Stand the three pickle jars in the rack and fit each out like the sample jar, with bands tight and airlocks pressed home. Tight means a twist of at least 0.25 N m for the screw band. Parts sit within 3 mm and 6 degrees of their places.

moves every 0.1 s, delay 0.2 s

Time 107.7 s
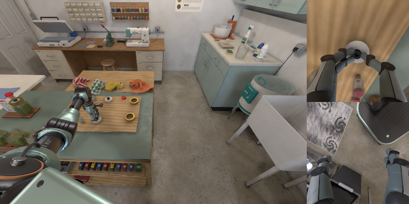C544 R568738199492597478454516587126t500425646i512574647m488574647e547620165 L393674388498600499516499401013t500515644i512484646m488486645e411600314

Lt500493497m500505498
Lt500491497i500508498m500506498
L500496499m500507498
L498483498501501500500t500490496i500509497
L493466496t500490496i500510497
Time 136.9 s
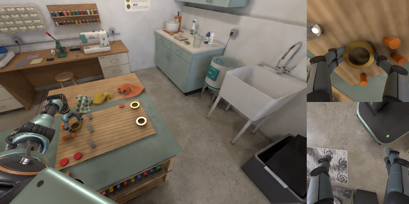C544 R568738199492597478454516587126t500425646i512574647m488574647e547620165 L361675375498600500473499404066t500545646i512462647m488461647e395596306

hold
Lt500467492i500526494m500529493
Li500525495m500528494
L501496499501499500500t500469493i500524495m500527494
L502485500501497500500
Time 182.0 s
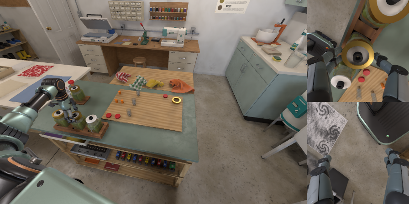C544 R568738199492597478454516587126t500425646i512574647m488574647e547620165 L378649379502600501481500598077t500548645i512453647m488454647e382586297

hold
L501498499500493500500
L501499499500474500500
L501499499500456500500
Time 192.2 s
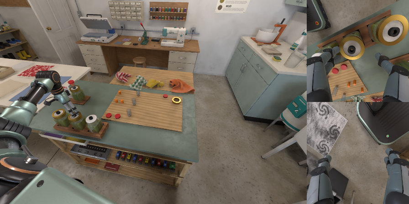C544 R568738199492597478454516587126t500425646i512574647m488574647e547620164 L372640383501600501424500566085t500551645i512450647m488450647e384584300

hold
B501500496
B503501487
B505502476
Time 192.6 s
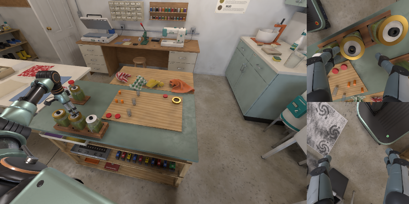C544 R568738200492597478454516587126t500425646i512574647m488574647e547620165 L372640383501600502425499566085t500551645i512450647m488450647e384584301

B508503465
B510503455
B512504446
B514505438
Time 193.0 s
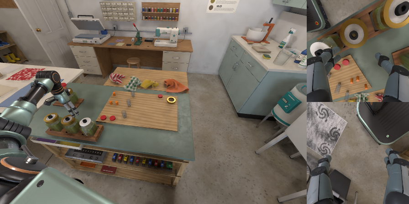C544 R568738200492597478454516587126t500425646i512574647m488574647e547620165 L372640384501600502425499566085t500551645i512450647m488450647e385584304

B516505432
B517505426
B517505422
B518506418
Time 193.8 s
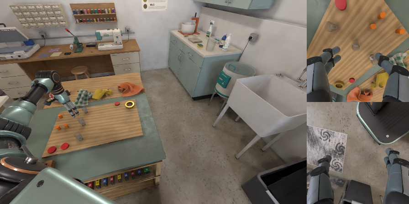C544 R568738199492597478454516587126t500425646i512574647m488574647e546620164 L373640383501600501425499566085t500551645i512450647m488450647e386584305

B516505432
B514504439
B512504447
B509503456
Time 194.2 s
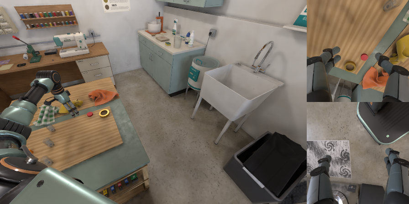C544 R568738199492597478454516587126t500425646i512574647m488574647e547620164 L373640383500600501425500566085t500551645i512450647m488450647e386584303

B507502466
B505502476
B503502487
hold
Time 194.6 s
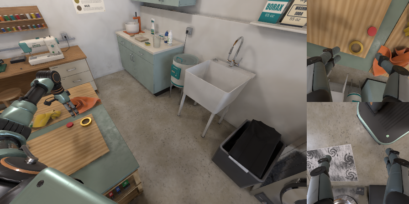C544 R568738199492597478454516587126t500425646i512574647m488574647e547620164 L372640383500600501425499566085t500551645i512450647m488450647e383584300

hold
hold
hold
hold
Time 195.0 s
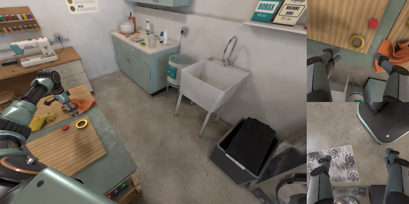C544 R568738199492597478454516587126t500425646i512574647m488574647e548620165 L372640383501600502425499566085t500551645i512450647m488450647e384584300

hold
L502517499
L503535499
L505549500
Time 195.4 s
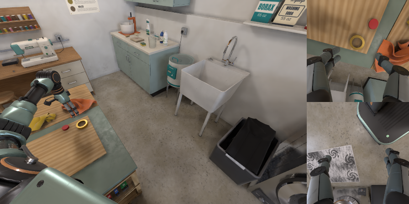C544 R568738199492597478454516587126t500425646i512574647m488574647e547620165 L372640383501600502425499566085t500551645i512450647m488450647e383584301

L506552502500501500500
L506552502
L504546502501500500500
L502534501501500500500
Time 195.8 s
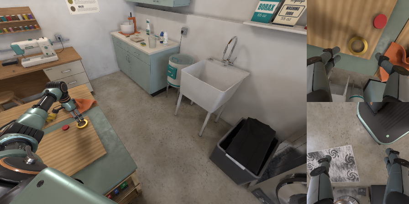C544 R568738200492597478454516587126t500425646i512574647m488574647e548620165 L374659384501600501425500566085t500551645i512450647m488450647e390593303

L500523499
L500510498
hold
hold
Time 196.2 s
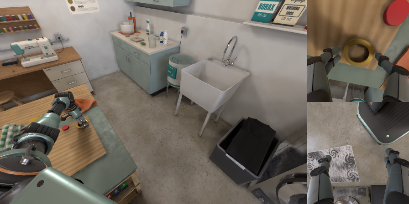C544 R568738199492597478454516587126t500425646i512574647m488574647e547620165 L375676384502600501425500566085t500551645i512450647m488450647e398598307

L500498499
hold
Lt500493500i500504500m500504500
Lt500486500i500512500m500512500
Li500512500m500512500
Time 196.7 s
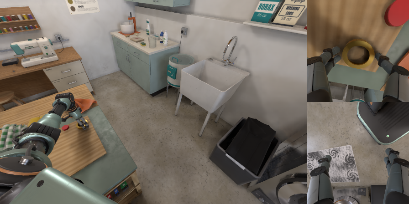C544 R568738199492597478454516587126t500425646i512574647m488574647e547620165 L375676384501600502425500566084t500551645i512450647m488450647e398598307

Lt500493500i500505500m500505500
Lt500501500i500504500m500503500
Lt500487498i500514498m500513498
Lt500473494i500524496m500523496
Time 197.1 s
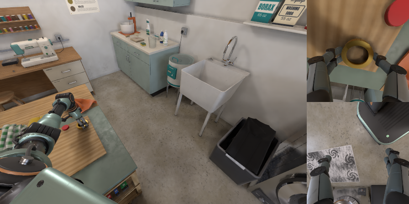C544 R568738199492597478454516587126t500425646i512574647m488574647e547620165 L375676384501600502425500566068t500543646i512457647m488458647e398598307

Lt500468492i500525495m500524495
Lt500464490i500529494m500528494
L501497499500499500500t500465490
L502487499500496500500t500467491
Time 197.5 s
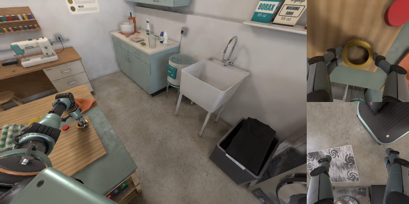C544 R568738199492597478454516587126t500425646i512574647m488574647e547620165 L375676384501600502425500566065t500541645i512459646m488460646e398598307

L504477497500491500500t500468492m500527495
L507478495500482500500
L511485493500473500500i500528495
L515488493500464500500
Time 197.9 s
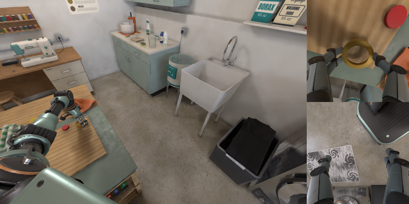C544 R568738199492597478454516587126t500425646i512574647m488574647e547620165 L375670384501600502416500555064t500541645i512459646m488460646e394597303

L518488492500457500500t500469492i500527495m500526495
L520487492500454499500
L520487491500453499500
L520487491500453500500
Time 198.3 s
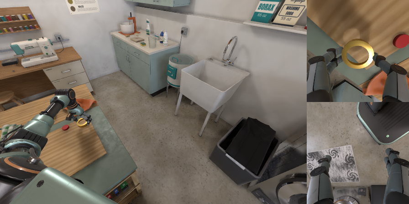C544 R568738199492597478454516587126t500425646i512574647m488574647e547620165 L380665380500600502400500499064t500541645i512459646m488460646e389597298

L519486491500452500500
L519487491500452499500
L519487491500453499500
L520487492500452499500
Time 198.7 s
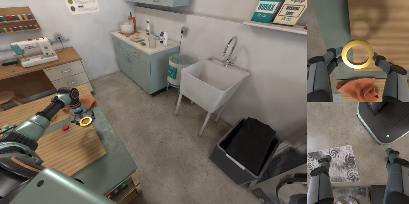C544 R568738199492597478454516587126t500425646i512574647m488574647e547620165 L386660374498600502423500436064t500541645i512459646m488460646e385594294

L521487492500451500500
L521487492500451500500
L521486492500450499500
L521485492500450499500
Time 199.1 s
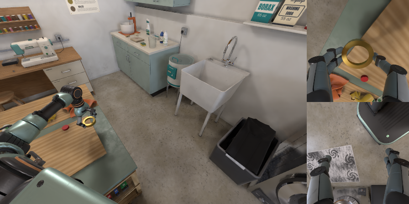C544 R568738199492597478454516587126t500425646i512574647m488574647e547620165 L395655368497600501483500401064t500541645i512459646m488460646e382592292

L520486491500451499500
L520485491500450500500
L520486491499449500500
L521486492499449499500
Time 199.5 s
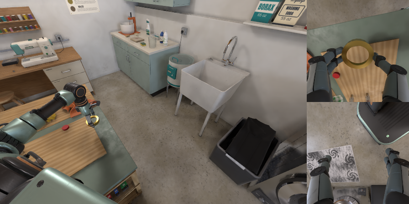C544 R568738199492597478454516587126t500425646i512574647m488574647e547620165 L404650363498600500545500411064t500541645i512459646m488460646e380589292

L521486492500450499500
L521486491500450500500
L520487491500452500500
L520488491500452500500
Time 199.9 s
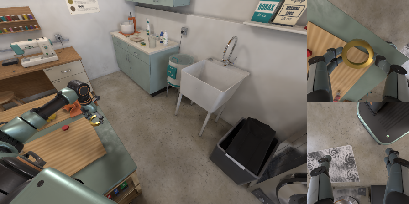C544 R568738199492597478454516587126t500425646i512574647m488574647e547620165 L417644359500600498596500472064t500541645i512459646m488460646e380588292

L518489492500459500500
L515491493500465500500
L510493495500474500500
L507495497500481500500
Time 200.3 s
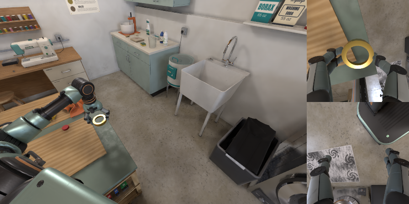C544 R568738200492597478454516587126t500425646i512574647m488574647e547620165 L425640357501600498596500527064t500541645i512459646m488460646e381590293

L505496498500489499500
L502498499
hold
hold
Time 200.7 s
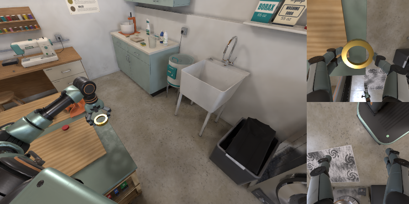C544 R568738199492597478454516587126t500425646i512574647m488574647e547620165 L429638357502600499587499549064t500541645i512459646m488460646e382591293

hold
B499500504
B496501513
B493501524
L500499498500500500500 B489501534
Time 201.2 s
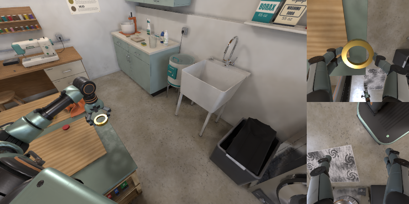C544 R568738199492597478454516587126t500425646i512574647m488574647e547620164 L428638357502600499587499549064t500541645i512459646m488460646e382591293

B486501544
L500498497 B483502553
B481502562
B479502570
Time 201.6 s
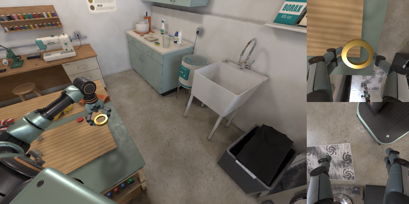C544 R568738199492597478454516587126t500425646i512574647m488574647e547620164 L429638357502600498587499549064t500541645i512459646m488460646e384591295

B478502575
B476502578
B475501580
B475501583
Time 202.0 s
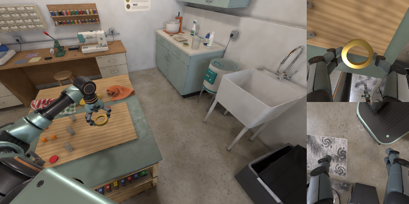C544 R568738199492597478454516587126t500425646i512574647m488574647e548620164 L429638357502600498587499549064t500541645i512459646m488460646e383591293

B476502580
B476502580
B477502575
B479502569
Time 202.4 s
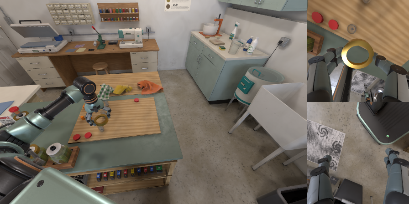C544 R568738199492597478454516587126t500425646i512574647m488574647e547620165 L429638357502600498587499549064t500541645i512459646m488460646e382591293

L501499499500500501500 B481502564
L501499499 B483501555
B486501545
B489501537
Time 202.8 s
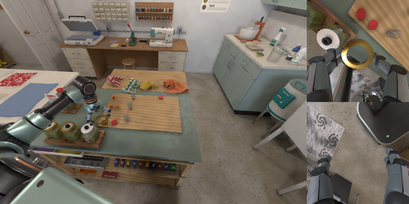C544 R568738200492597478454516587126t500425646i512574647m488574647e548620165 L429638357502600498587499549064t500541645i512459646m488460646e383591293

B493501526
B495501516
hold
hold
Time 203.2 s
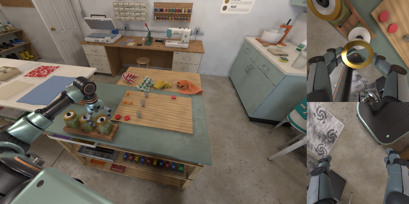C544 R568738200492597478454516587126t500425646i512574647m488574647e548620165 L429638357501600499587499549064t500541645i512459646m488460646e383592293

hold
hold
hold
hold
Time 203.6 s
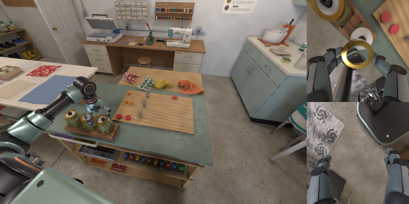C544 R568738199492597478454516587126t500425646i512574647m488574647e547620165 L428639357501600498587500549064t500541645i512459646m488460646e382592293

L498499509
L496501518500501500500
L497507519
L498513513
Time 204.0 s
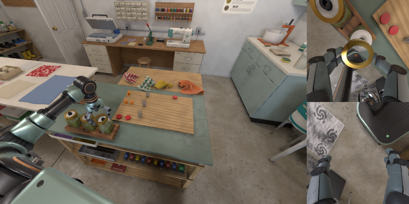C544 R568738200492597478454516587126t500425646i512574647m488574647e547620165 L428639361501600498587500549064t500541645i512459646m488460646e386596295

L499513506
L500510501
L500505498
hold
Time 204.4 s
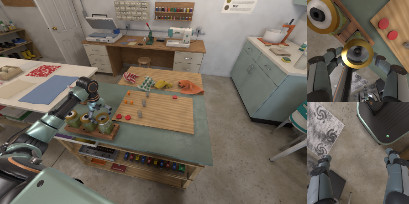C544 R568738199492597478454516587126t500425646i512574647m488574647e547620165 L427644365501600498588500548064t500541645i512459646m488460646e391601296

L501499499
hold
hold
L500499500
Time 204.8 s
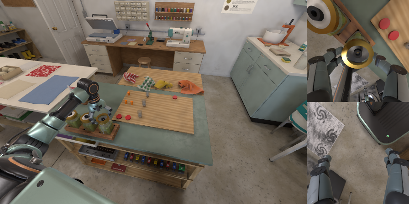C544 R568738199492597478454516587126t500425646i512574647m488574647e547620165 L427645365501600498588500548064t500541645i512459646m488460646e391601296

L501500500
L501501499
L501503499
L500504499
L501504499
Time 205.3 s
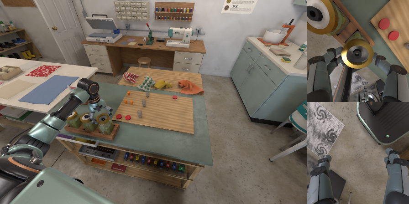C544 R568738199492597478454516587126t500425646i512574647m488574647e547620165 L427645365501600498588500548064t500541645i512459646m488460646e392602296

L501503499
L501502499
L501501500
L501501500
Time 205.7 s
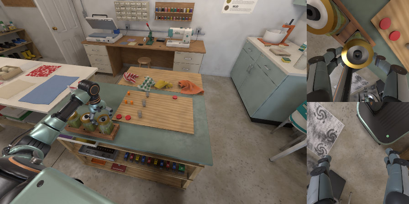C544 R568738200492597478454516587126t500425646i512574647m488574647e547620165 L427647365501600498588500548064t500541645i512459646m488460646e392603295

hold
hold
L501500500500509500500
L501500500500525500500
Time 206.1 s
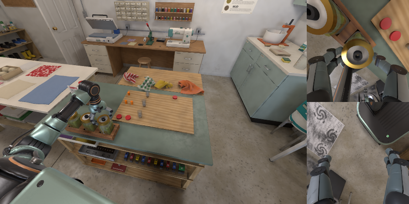C544 R568738200492597478454516587126t500425646i512574647m488574647e547620165 L427648365501600498588500548064t500541645i512459646m488460646e392603296

L501500500500536500500
L501500500500540500500
L501501500500540500500
L501500500500541500500
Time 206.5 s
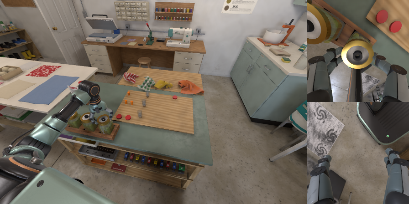C544 R568738200492597478454516587126t500425646i512574647m488574647e547620165 L426648364500600498599500513064t500541645i512459646m488460646e392603296

L502500500500540500500
L502501500500540500500
L502500500500540500500
L502500500500540500500
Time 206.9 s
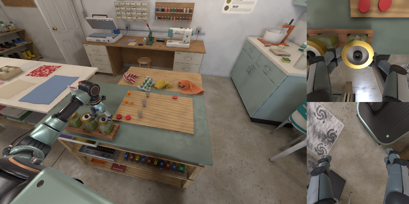C544 R568738200492597478454516587126t500425646i512574647m488574647e547620165 L424648363499600498590500457064t500541645i512459646m488460646e393603295

L502501500500541500500
L502500500499541499500
L502500500499541499500
L502500500500541500500
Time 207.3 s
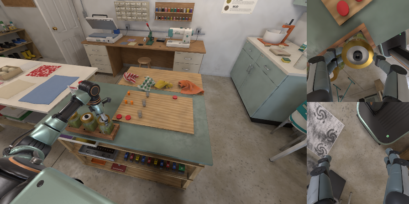C544 R568738200492597478454516587126t500425646i512574647m488574647e547620165 L421648363498600499552500414064t500541645i512459646m488460646e393603296

L503500499500540500500
L503501499500541500500
L503500499500541500500
L502500499500541500500
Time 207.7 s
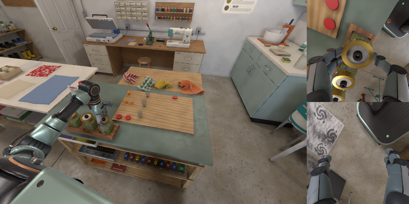C544 R568738200492597478454516587126t500425646i512574647m488574647e548620165 L420648365497600500496500400064t500541645i512459646m488460646e393603295

L502500499499540500500
L502500499499541500500
L502500499500540499500
L502500499500540499500
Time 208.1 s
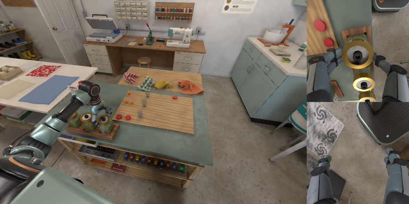C544 R568738200492597478454516587126t500425646i512574647m488574647e547620165 L419648367497600501441499419064t500541645i512459646m488460646e393603295

L502500498500540500500
L502500498500540500500t500470493i500526495m500525495
L502500498499541500500
L502501498499541500500
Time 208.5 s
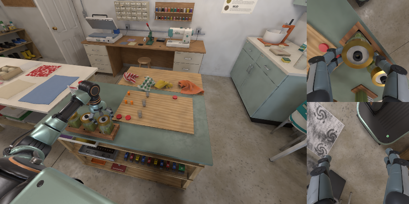C544 R568738199492597478454516587126t500425646i512574647m488574647e547620165 L420648369499600502407499464064t500542645i512459646m488461646e393603295

L502500498500540500500
L502500498500540500500
L502500498500540500500
L501500498500541500500
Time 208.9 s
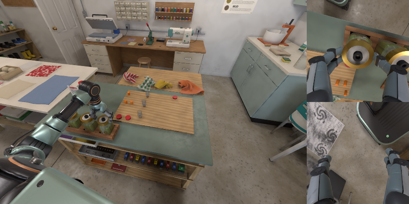C544 R568738199492597478454516587126t500425646i512574647m488574647e547620165 L422648371500600502402499522064t500542645i512459646m488461646e393604295

L501500498500541500500
L501500498500540500500
L501500498500540500500
L501501498500540500500
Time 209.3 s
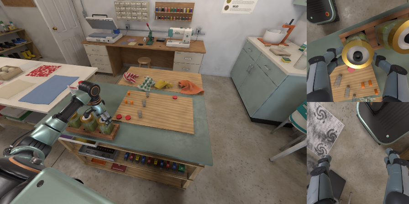C544 R568738199492597478454516587126t500425646i512574647m488574647e547620165 L424649371501600502431499572064t500542645i512459646m488461646e393603295

L501500498500540500500
L501500498500540500500
L501500499500540500500
L501500499500540500500
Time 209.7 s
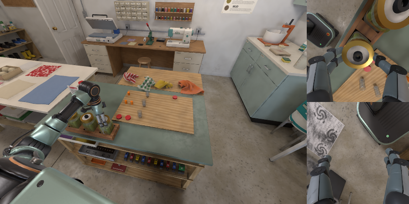C544 R568738200492597478454516587126t500425646i512574647m488574647e547620165 L426649370502600501475500597064t500542645i512459646m488461646e392603295

L501500499500528500500
L501500499500512501500
hold
L501500499500500500500
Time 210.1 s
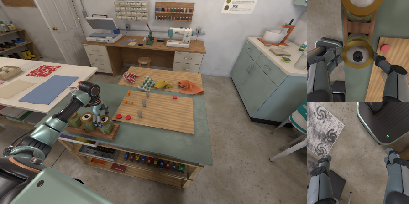C544 R568738200492597478454516587126t500425646i512574647m488574647e547620165 L427649368502600499529500596064t500542645i512459646m488461646e393604295

hold
Lt500473494i500524496m500522496
Lt500488499i500511499m500510499
Lt500501500i500499500m500499500
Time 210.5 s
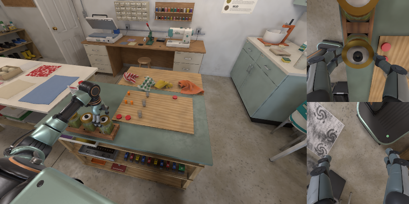C544 R568738200492597478454516587126t500425646i512574647m488574647e547620165 L427649368502600499530500595067t500543645i512459646m488460646e393604295

Lt500502500i500498500m500498500
Lt500502500i500497500m500497500
Lt500503500i500497500m500497500
Lt500506500i500493500m500493500
Li500495500
L500499499
Lt500501500
